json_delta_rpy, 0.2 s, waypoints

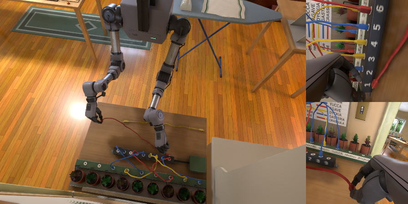R 612 -161 84, 18 39 -90, 98 -7 16, 0, tips 15 36 124, 21 56 125, 5 45 63, -12 43 56, -28 40 51. L 687 292 56, 26 69 -67, -97 19 -18, 11, tips 15 -28 125, 22 -65 126, 5 -44 74, -11 -40 66, -27 -38 59. Base. Camera 982 233 1158, -48 -8 -87, -22 97 3

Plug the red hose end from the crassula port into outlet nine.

{"right": {"position": {"x": -19.7, "y": 7.3, "z": 1.9}, "rotation": {"roll": 7.1, "pitch": 1.0, "yaw": -0.4}, "thumb": {"thumb_x": 5.9, "thumb_y": 22.7, "thumb_z": -8.9}, "index": {"index_x": -1.9, "index_y": -20.3, "index_z": -9.7}, "middle": {"middle_x": 0.0, "middle_y": 0.0, "middle_z": -0.1}, "ring": {"ring_x": 0.1, "ring_y": 0.1, "ring_z": 0.0}, "little": {"little_x": 0.2, "little_y": 0.1, "little_z": 0.0}}, "left": {"position": {"x": -0.6, "y": 0.0, "z": 0.6}, "rotation": {"roll": 0.1, "pitch": 0.0, "yaw": 0.1}, "thumb": {"thumb_x": -0.1, "thumb_y": -0.1, "thumb_z": 0.0}, "index": {"index_x": 0.1, "index_y": 0.3, "index_z": 0.0}, "middle": {"middle_x": 0.0, "middle_y": 0.0, "middle_z": -0.6}, "ring": {"ring_x": -0.2, "ring_y": 0.1, "ring_z": -0.7}, "little": {"little_x": -0.1, "little_y": 0.0, "little_z": 0.1}}, "base": {"forward": 0.0, "left": -0.1, "turn_left": 0.0}}
